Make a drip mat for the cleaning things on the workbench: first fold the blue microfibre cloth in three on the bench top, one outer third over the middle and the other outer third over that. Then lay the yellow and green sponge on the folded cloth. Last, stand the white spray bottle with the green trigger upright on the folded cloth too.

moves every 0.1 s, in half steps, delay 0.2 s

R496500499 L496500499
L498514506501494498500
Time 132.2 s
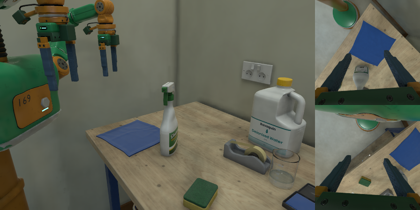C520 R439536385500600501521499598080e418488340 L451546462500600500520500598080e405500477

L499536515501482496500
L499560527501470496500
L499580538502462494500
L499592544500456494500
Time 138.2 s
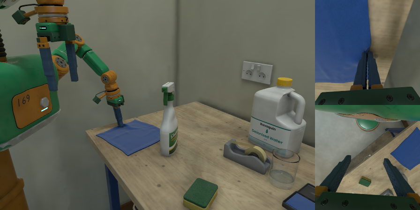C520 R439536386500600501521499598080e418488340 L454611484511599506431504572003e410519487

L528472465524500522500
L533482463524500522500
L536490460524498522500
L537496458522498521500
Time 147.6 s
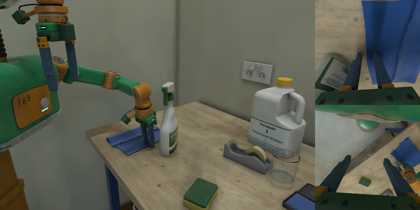C520 R439536385500600501521499598080e418488340 L489615443508598516431494572026e449554469

L497500497
hold
hold
L498502499
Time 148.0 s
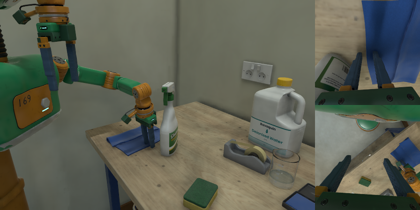C520 R439536385500600501521499598080e418488340 L489615443508598516431494572026e449555469

L498506499
hold
hold
hold
L498504499500500500474
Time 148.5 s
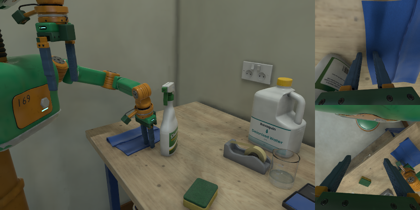C520 R439536385500600501521499598080e418488340 L489615443508598516431494572026e449555469

hold
L499506497
hold
L499506497
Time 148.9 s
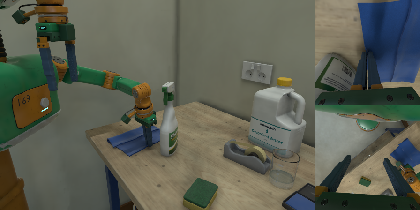C520 R439536385500600501521499598080e418488340 L489615443508598516431494572003e449555469

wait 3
L494480504497500497500
L487460512492498493500
L477452522486498486500
L468456531481500482500
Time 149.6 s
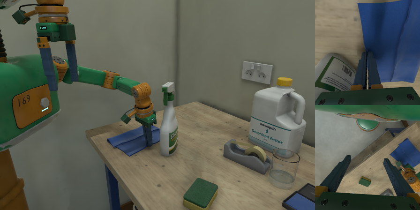C520 R439536385500600501521499598080e418488340 L489613443509598515431495572002e449554470

L460466539476500478500
L458476540476500478500
L455484541476502478500
L455494543479502482500
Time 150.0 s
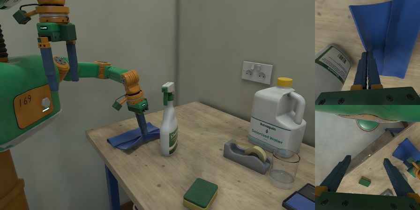C520 R439536386500600501521499598080e418488340 L482604450524597500431517571002e429540487

L451500546484500486500e416420503
L451506548489500490500
L450514550
L451520548
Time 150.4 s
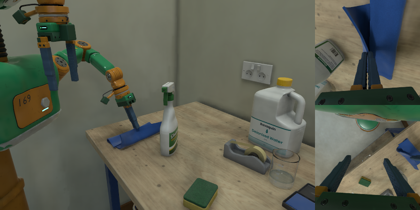C520 R439536385499600501521499598080e418488340 L473603460536592486435536567002e411522488

L458524540
L468524531
L481516517
L492506505
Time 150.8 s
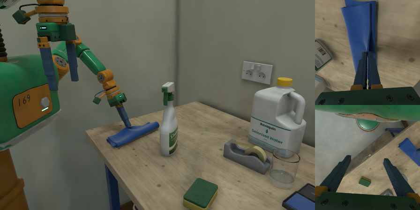C520 R439536385500600501521499598080e418488340 L465607468538591484436538567002e407518487

L496500499
hold
hold
L505502491
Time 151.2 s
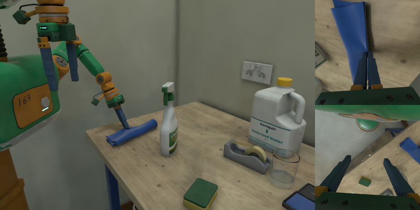C520 R439536385500600501521499598080e418488340 L462609471537592485435537567002e407518487

L512502485
L514502484
L514500486499500497500
L508500490
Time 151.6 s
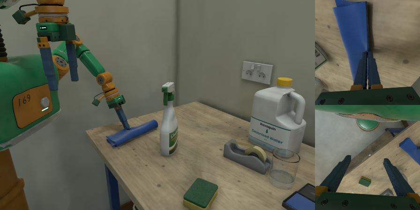C520 R439536385500600501521499598080e418488340 L464610470537592485435537567002e408519487

hold
hold
hold
hold
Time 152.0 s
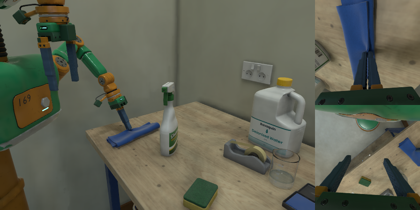C520 R439536385500600501521499598080e418488340 L466610468538591485436538567002e409520488

hold
L498500495
hold
hold
hold
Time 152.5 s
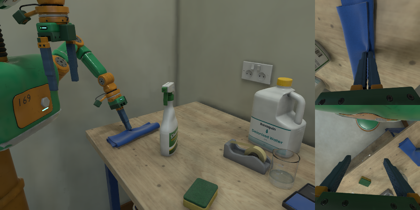C520 R439536385500600501521499598080e418488340 L466610468538591485436538567002e409520488

L497500497500500500520
hold
hold
hold
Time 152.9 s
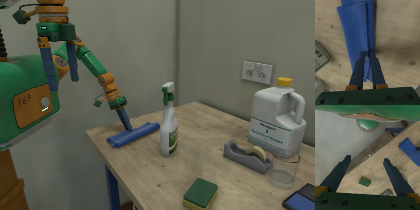C520 R439536385500600501521499598080e418488340 L466610468538591485436538567022e409520488

L492494504501500503500
L485486512505500504500
L482474515508500507500
L484464515513500511500
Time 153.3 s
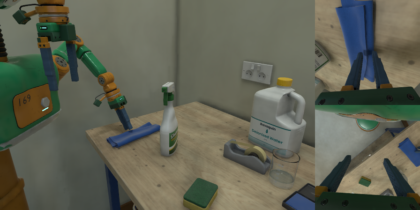C520 R439536385500600501521499598080e418488340 L464609469536592486435536567022e408519487

L484460513516500514500
L488462510516500514500
L492472505511500510500
L496486501506500506500
